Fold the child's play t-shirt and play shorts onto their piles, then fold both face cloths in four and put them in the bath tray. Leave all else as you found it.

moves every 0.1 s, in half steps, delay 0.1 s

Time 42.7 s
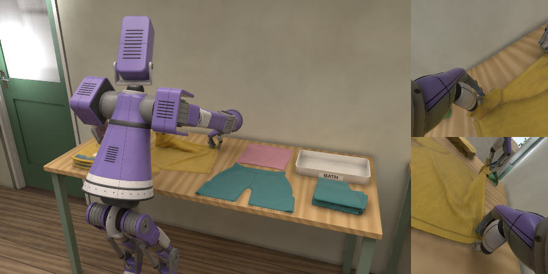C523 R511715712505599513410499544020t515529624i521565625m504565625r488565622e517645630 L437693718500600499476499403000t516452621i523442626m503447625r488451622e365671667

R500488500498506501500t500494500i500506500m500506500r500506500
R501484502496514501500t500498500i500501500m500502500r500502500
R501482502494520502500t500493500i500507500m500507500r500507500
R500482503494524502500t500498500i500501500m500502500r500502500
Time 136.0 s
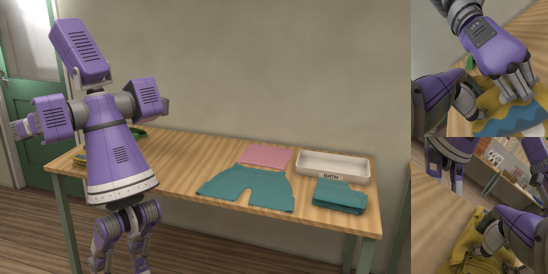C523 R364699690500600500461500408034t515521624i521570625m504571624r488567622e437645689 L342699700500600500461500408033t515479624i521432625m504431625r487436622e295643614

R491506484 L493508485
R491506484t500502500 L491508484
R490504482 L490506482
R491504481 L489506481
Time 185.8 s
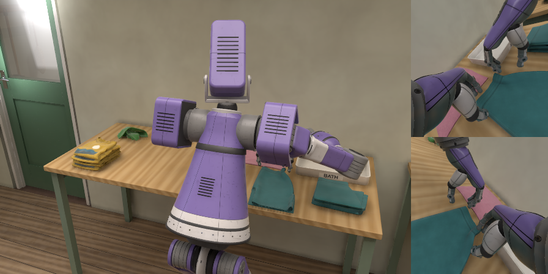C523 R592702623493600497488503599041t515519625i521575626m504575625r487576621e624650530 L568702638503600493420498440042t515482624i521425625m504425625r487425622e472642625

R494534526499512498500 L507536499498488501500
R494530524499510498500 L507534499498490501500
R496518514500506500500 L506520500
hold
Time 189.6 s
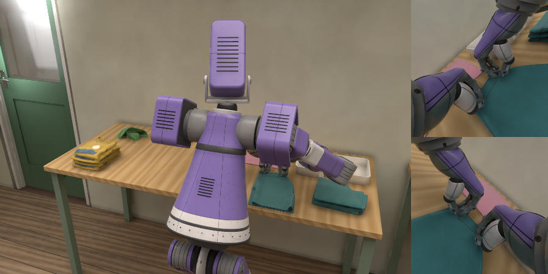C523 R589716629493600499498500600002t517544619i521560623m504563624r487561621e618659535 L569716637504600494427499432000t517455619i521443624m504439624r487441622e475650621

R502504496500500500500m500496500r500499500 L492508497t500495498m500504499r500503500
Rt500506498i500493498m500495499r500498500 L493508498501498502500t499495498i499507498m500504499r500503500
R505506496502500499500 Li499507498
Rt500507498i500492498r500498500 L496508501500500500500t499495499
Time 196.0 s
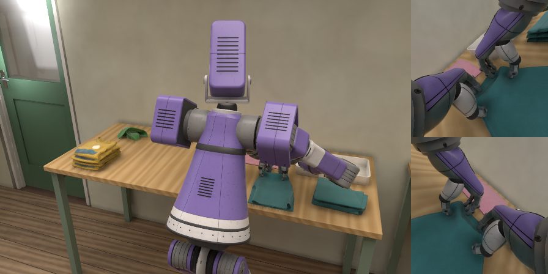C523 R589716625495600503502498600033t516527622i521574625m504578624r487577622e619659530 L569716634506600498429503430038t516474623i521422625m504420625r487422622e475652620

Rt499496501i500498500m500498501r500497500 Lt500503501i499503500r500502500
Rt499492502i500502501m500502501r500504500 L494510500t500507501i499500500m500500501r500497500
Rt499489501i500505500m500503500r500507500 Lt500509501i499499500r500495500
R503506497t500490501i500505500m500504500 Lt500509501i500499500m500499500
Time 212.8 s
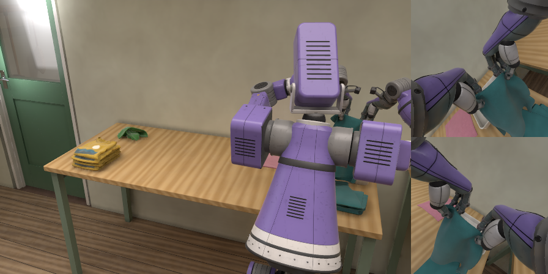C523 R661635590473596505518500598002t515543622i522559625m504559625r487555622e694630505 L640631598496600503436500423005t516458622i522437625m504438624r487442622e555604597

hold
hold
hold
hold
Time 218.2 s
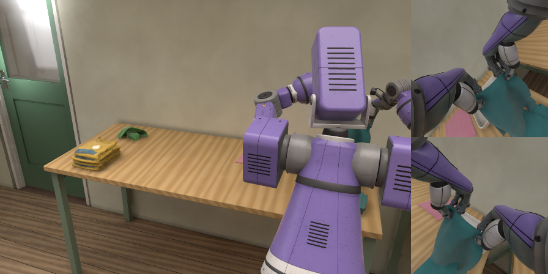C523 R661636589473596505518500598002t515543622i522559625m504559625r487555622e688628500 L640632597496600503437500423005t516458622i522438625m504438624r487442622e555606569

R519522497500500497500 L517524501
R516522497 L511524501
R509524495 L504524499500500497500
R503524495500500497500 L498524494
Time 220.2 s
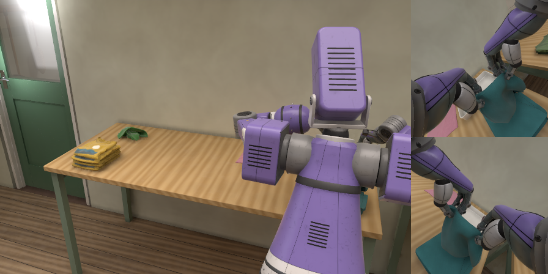C523 R650659564488598517514484598001t515543622i522560625m504559625r487555622e696644477 L629658573513599509435515425005t516458622i522438625m504438624r487442622e534626570

R482520470500498497500 L479524473
R484520472 L479522476499502498500
R483518475502498499500 L482520479e482506497
R485518479 L485518479
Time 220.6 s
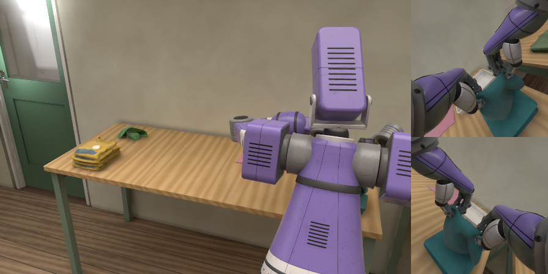C523 R646664558490598518512483598001t515543622i522560625m504559625r487555622e696646473 L625663567514599509434517426005t516458622i522437625m504438624r487442622e530630569

R487518479500500497500 L485516479500500500500
R489516481 L486516481
R489514481 L488516484
R491514484 L490514485499502498500
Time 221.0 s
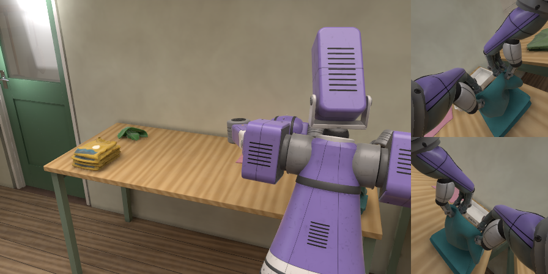C523 R642667554491598519512482598001t515543622i522560625m504559625r487555622e696649470 L622667563515598509434517427005t516458622i522438625m504438624r487442622e528632568

R492510488 L491510487
L493504492500500500500
R499502498
hold
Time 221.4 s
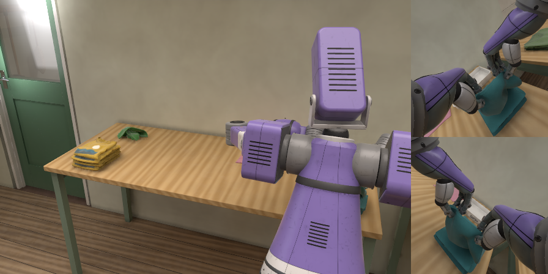C523 R641669551491598519512482598001t515543622i522560625m504559625r487555622e696650469 L620669560515598509434517427005t516458622i522438625m504438624r487442622e526634568

hold
hold
R498500494499500498500 L499500498
R494500487 L496502495
R490500482497500500500 L491502492498500501500
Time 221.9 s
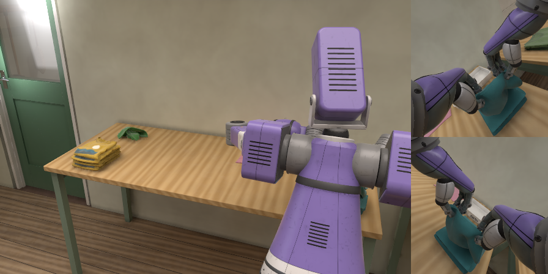C523 R640670551492598518512483598001t515543622i522560625m504559625r487555622e696650469 L620669560515598509434517427005t516458622i522438625m504438624r487442622e526634568

R489500481 L488502489
R489500481497500500500 L491502489497500503500
R490502479497500500500 L492504491
R491504484496498501500 L492502491
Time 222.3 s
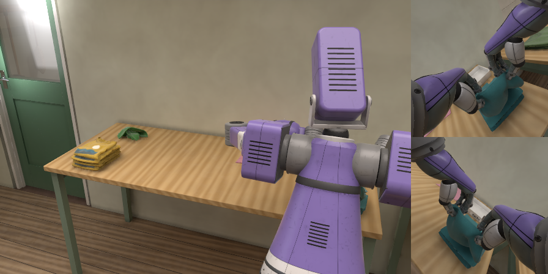C523 R638670547492598517512484598001t516543622i522560625m504559625r487555622e695651469 L618670558514599507434515427005t516458622i522438625m504438624r487442622e525634567

R494502490 L495502494500500503500
R500504500497500500500 L498504504498500504500
R505506512i499488496e499494508 L503506516497500503500
R509506519496500498500e499494511 L507508523497500503500
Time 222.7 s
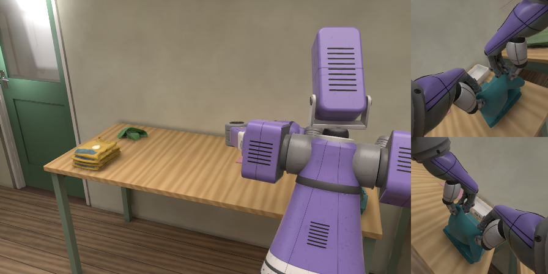C523 R637671544491599515511486598001t516543622i522560625m504559625r487555622e695651469 L617671556513599506433513427005t516458622i522438625m504438624r487442622e526634567

R511508522496500498500e495498512 L507510526497498503500
R514510528496502498500e496500514 L509512526
R513512531t501513495 L509514529498500501500
R515512532 L509514532
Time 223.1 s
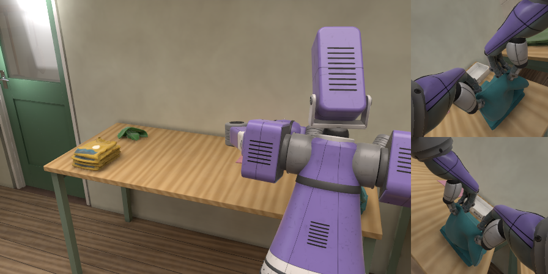C523 R638672549492599512512489599001t516543622i522560625m504559625r487555622e694650472 L619673561511599504433511426005t516458622i522438625m505438624r487442622e526634567

R514514535502500499500 L509516535503500500500
R517514538r500499500 L513516536
R517514538502500499500m500495498 L513516536e504498502
R517516541503500497500 L513516536504498499500
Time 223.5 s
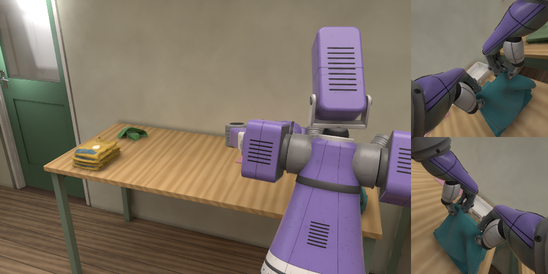C523 R641675557493599512512489599001t516543622i522560625m504559625r487555622e693652474 L621676568511599505433511427005t517458622i522438625m504438625r487442622e526635567

R517518541503500497500 L513518536
R517520538503500497500 L514520538504500499500
R516522539504500499500 L516522539506500498500
R517524541506500498500 L514522541505500496500
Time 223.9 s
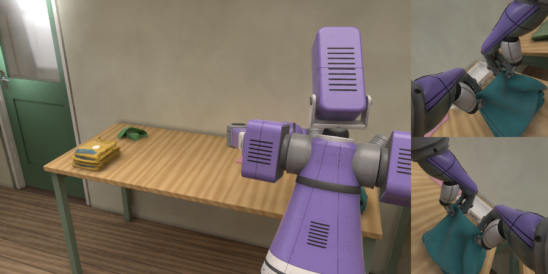C523 R645679566494599513511487599001t516543622i522560625m504559625r487554622e691653477 L624680576511599507433513427005t516458622i522438625m504438625r487442622e527636567

R518524542507500496500 L512524542505500496500
R518524542507500496500 L513524539507500496500
R518524540507502496500 L512524535507500496500
R516526534507502496500e492506509 L511526528e509508498
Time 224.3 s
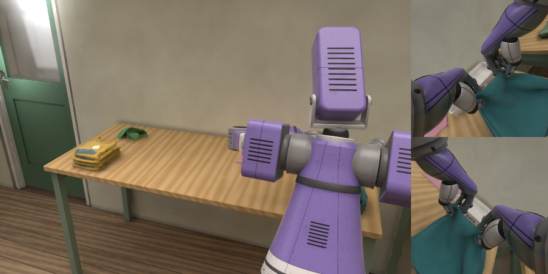C523 R648684575496598518511483598001t516543622i522560625m504559625r487554622e689655480 L628685585514598511434518427005t517458622i522438625m504438625r487442622e529639566

R512528526505500496500 L510526523503498497500e509506498
R510526518503500497500 L507524518504498499500
R506526510 L505524512
R504518505502502499500 L502516506
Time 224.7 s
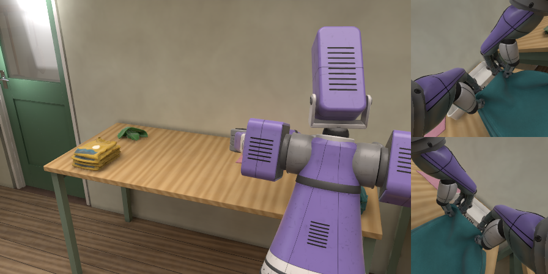C523 R651690581499598521511480597001t516543622i522560625m504559625r487554622e687657482 L630691590515598514434520427005t517458622i522438625m504438625r487442622e531641566

hold
hold
R501500502
R501502502502500499500 L498502501502500499500
R504508505510500497500 L500506506509500495500
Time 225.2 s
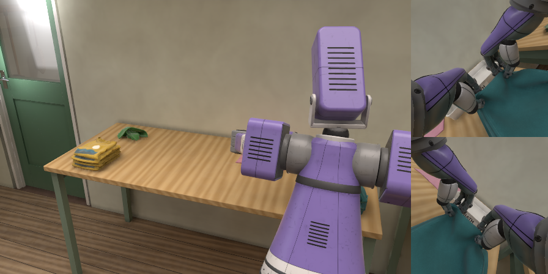C523 R651692581499598521511479597001t516543622i522560625m504559625r487554622e686658482 L630693590515598514434521427005t517458622i522438625m504438625r487442622e531642566

R507516508517500496500 L501512507515500490500
R507522508522500495500 L502520506517500486500
R507526505522500495500 L502524506517498486500
R504524502514500498500 L501522504512498490500
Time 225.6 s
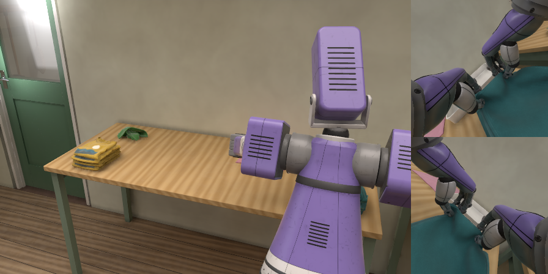C523 R652695583502595532511468594001t515544622i522560625m504559625r487554622e685661478 L631695592521595523436531430005t517458622i522437625m504438625r487442622e529647564

R503518500 L500518503505500496500
R503514503493502501500t501507497i499492497m500497499r500503500 L504516505495500504500t500494498i499508497m500503499r500499500
R502510509483502502500t500497501i499497499m500499500r500505500 L508512506489500512500t499505501i499503499m499500500r500496500
R503506513479500503500t500485502i499506500m500507500r500509500 L512506511485500516500t499517503i499494500m500493501r500490500e531470518
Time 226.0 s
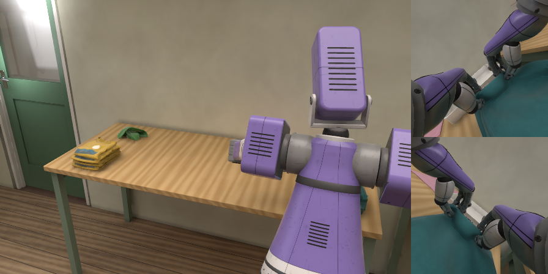C523 R652700584502594535511465593001t515543622i522560625m504559625r487554622e683664476 L631700592524594526437535430005t517458622i522437625m504438625r487441622e530651562

R504502517476498502500t500490502i499501500m500502500r500505500 L515502514480500517500t499512502i500498500m500498500r500495500
R506498519476500502500t500486501i500507500m500507500r500508500 L515498514480500517500t499516501i500492500m500493500r500492500
R504498517477500504500t500496500i500501500m500501500r500503500 L512498514483500514500t499506500i500499500m500499500r500498500
R502498514481500503500t500493500i500507500m500506500r500508500 L510498512486500512500t500507500i500494500m500493500r500493500
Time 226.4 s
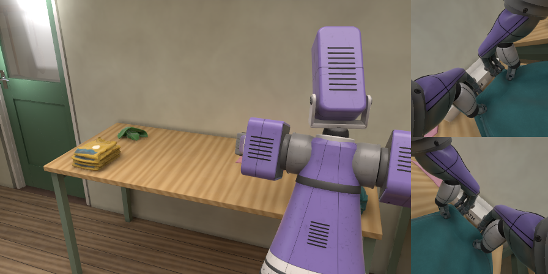C523 R654701587501598519511481598017t515531624i521563625m504563625r487562622e683659485 L634701595512598513434518427024t515472624i521433625m504434625r487434622e537644565

R501498510486500502500t500490500i500510500m500510500r500511500 L509498508489500509500t500509500i500491500m500490500r500490500
R502498506t500485500i500515500m500515500r500512500 L505498503494500505500t500511500i500488500m500487500r500487500
R500500503497500500500i500512500m500512500r500512500 Li500491500m500491500r500491500
Rt500492500
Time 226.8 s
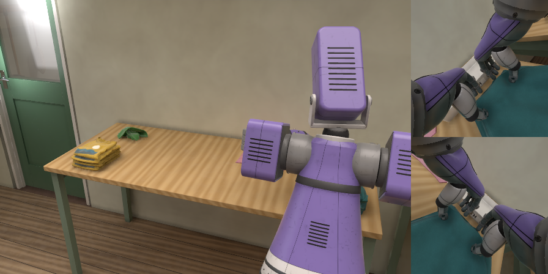C523 R654700589499600508512493599039t515520624i521574625m504574625r487574622e682656491 L635700596505600505433507426045t515483624i521423625m504423625r487422622e542641566

Rt500497500 L498500501
hold
Rt500501500i500498500m500498500r500499500 Lt500498500i500501500r500501500
R502498506r500498500 L502500506500500503500t500496500r500505500
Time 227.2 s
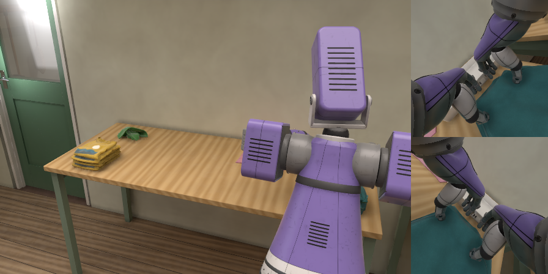C523 R654700589499600507512493599053t515513624i521581625m504581625r487582622e681656491 L635700596505600505433507426054t515487624i521419625m504419625r487418622e542641566

R509498516497500500500i500499500m500499500r500499500 L506500516498500504500t501491500i500504500m500502500r500506500
R511498525496500501500t500501500r500495500e494484524 L511500525497500503500t500497500i500504500m500505500r500504500
R511500528496500501500t500507500i500497500m500498500r500494500 L514500528497500503500i500504500
R511498528t500503500m500497500r500498500 L512496526t500498500i500504500m500505500r500503500
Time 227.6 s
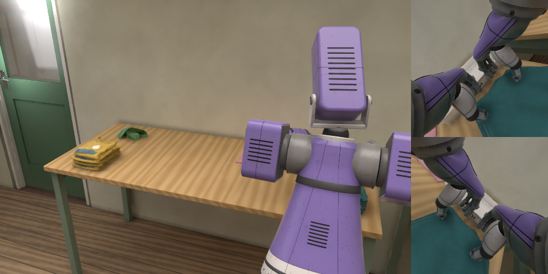C523 R656700592499600505512495599051t515514624i521579625m504580625r487578622e680655494 L637701600503600503433504426045t515482624i521423625m504422625r487423622e545640567

R510494523t500505500i500495500m500495500r500497500 L510492523t500499500i500501500m500499500r500504500
R509484519500500500500t500504500i500495500m500495500r500497500 L509484519t500493499i500503500m500501500r500504500
R508474512t500502500i500499500m501500500r500495500 L505474515t500498500m500503500r500501500e505480506
R502468506t500508498i500495499m500498499r500495500 L498466507t500496500m500502500r500503500
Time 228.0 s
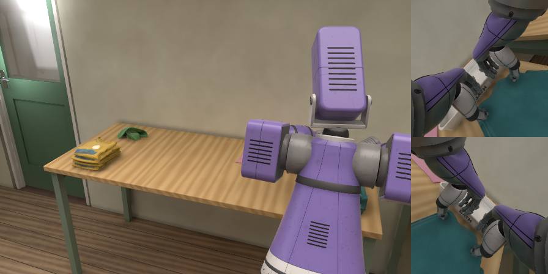C523 R658698597499600504511496599039t515520624i521574625m504574625r487574622e678652499 L639698605502600503433503426040t515480624i521426625m504424625r487427622e549639567

R494466500t500502500i500498500m500499500r500498500 L489462502500498500500t500489498i500507499m500504499r500503500
R487464498500500497500t500508498i500494499m500496499r500497500 L477456501t500499500i500501500m500501500r500501500
R485460497t500497501i500501501m500499501r500503500 L470452502500496500500t500493499i500504500m500503500r500503500
R479458497499500498500r500503500 L463452503500494500500t500506501i500497501m500500501r500497500
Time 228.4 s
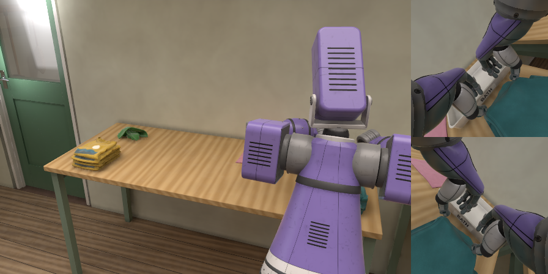C523 R656690597500600504511496599030t515526623i521570625m504572625r487570622e679650500 L635689606502600503434504425030t515474623i521430625m504427625r487430622e546634568

R473458497r500503500 L456458504
R465458499i500501500 L447462503497496500500i500497500
R459460498500502500500 L440462504499494498500e443474501
R456464498500506500500 L436466505500494500500
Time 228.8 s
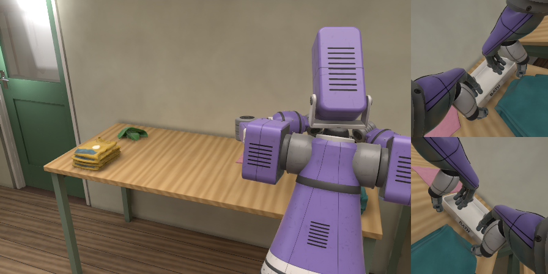C523 R650681597500600504512496599036t515521624i521572626m504573626r487573622e679647503 L625679606503600503437504422035t515478624i521428625m504427626r487427622e535630570

R452466499500506500500e484484524 L428468509498494501500
R450474501499506498500e482486526 L428476509498494501500
R452480502500506500500 L431484509
R456484501500506500500 L438488511500496500500
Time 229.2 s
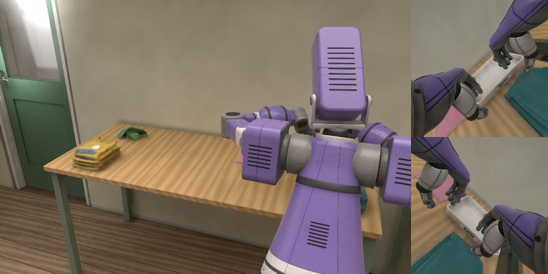C523 R639674596501600504516496599036t515521624i521572626m504573626r487573622e675644507 L609673608502600503441504420036t515478624i521428625m504427626r487427622e522625568

R460486500500506500500 L447492512
R473492499 L463498506498498501500
L484500503
R500500500
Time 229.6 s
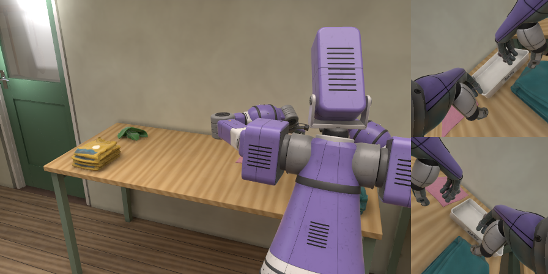C523 R632672596501600504520496598036t515521624i521572626m504573626r487573622e671644511 L599672610502600503442504418036t515478624i521428625m504427626r487427622e512624565

hold
hold
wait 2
R500500500 B501502500
B503506500
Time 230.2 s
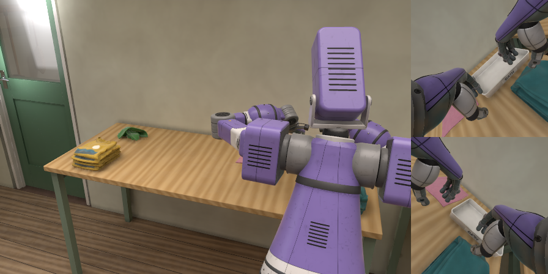C523 R632672596501600504520496598036t515521624i521572626m504573626r487573622e671644511 L599672610502600502442503418036t515478624i521428625m504427626r487427622e512624565

B505510500
B507513501
B509516501
B510520501
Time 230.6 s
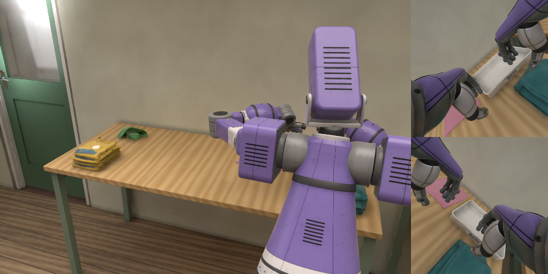C523 R629672600501600504520496598036t515521624i521572626m504573626r487573622e668644515 L596672613502600502442503418036t515478624i521428625m504427626r487427622e509624569

B512523501
B513526501
B515528501
B516531501
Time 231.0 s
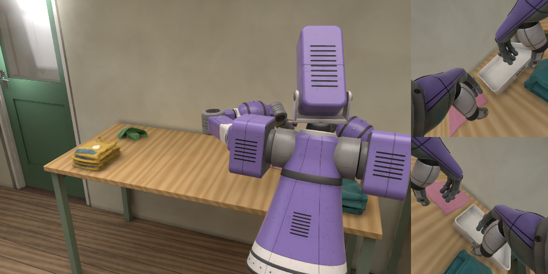C523 R622672609501600504519496598036t515521624i521572626m504573626r487573622e661644524 L589672622502600502443503418036t515478624i521428625m504427626r487427622e502624577

B517533501
B518535501
B519536501
B519536501
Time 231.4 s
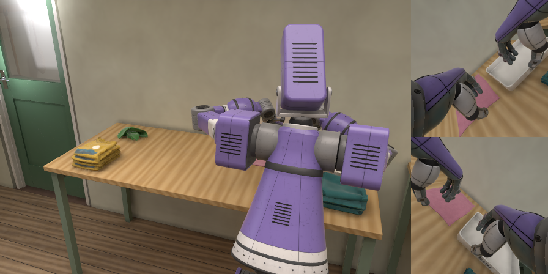C523 R611672622501600504519496598036t515521624i521572626m504573626r487573622e651644537 L579672635502600503443503418036t515478624i521428625m504427626r487427622e491624590

B519537501
B519538502
B519538502
B519537501
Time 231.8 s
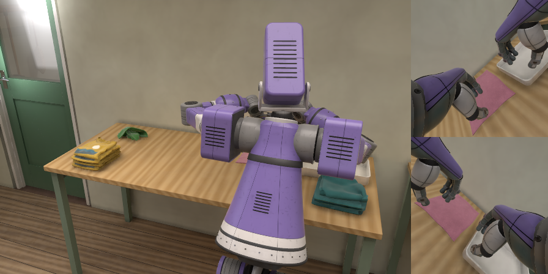C523 R599672636501600504519496598036t515521624i521572626m504573626r487573622e639644552 L566672649502600503443503418036t515478624i521428625m504427626r487427622e479624604

B519537501
B519536501
B518534501
B517532501
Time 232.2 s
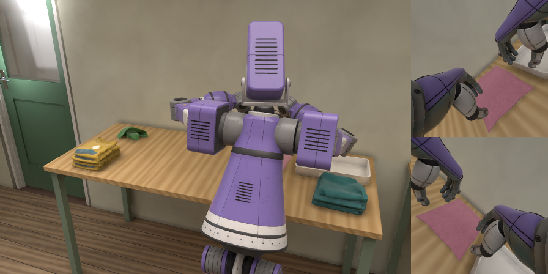C523 R587672651501600504518496598036t515521624i521572626m504573626r487573622e627644567 L554672664502600502444503418036t515478624i521428625m504427626r487427622e467624618

B515530501
B514527501
B513525501
B511521501
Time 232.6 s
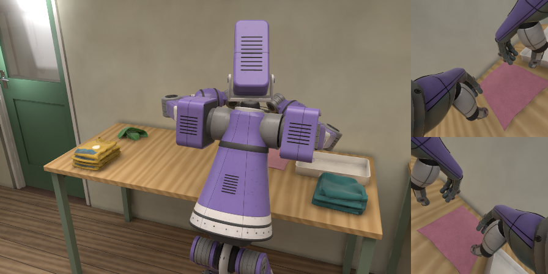C523 R577672663501600504518496598036t515521624i521572626m504573626r487573622e617644579 L544672676502600502444503417036t515478624i521428625m504427626r487427622e458624630

B509519501
B508515501
B506511500
L502500499 B504508500
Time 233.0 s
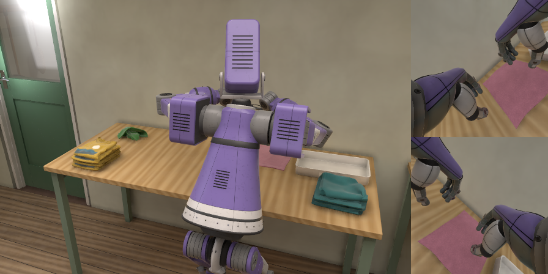C523 R570672670501600504518496598036t515521624i521572626m504573626r487573622e611644586 L538672683502600502444503417036t515478624i521428625m504427626r487427622e451624637

hold
hold
hold
hold
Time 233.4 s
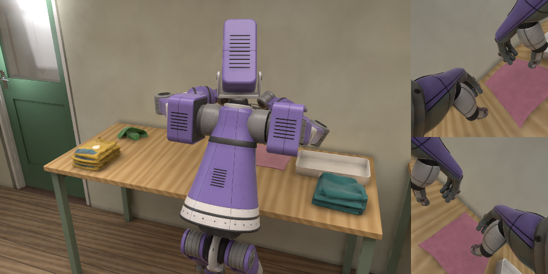C523 R569672672501600504518496598036t515521624i521572626m504573626r487573622e610644588 L536672685502600502444503417036t515478624i521428625m504427626r487427622e450624639

hold
hold
R500506500e496514501 L500506500e500516500
R500522500498500501500e487544500 L502522499498500501500e503550500
